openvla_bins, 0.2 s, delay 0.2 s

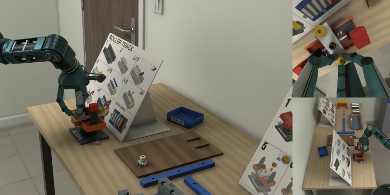R -233 47 1320, -1 93 38, -54 31 -78, 19, tips 0 -18 153, 15 9 152, -16 9 152. Base. Camera 646, 1 -92 -38

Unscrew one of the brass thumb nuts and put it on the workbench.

128 128 128 128 127 127 7 128 125 130 132 130 131 124 130 130 128 128 128
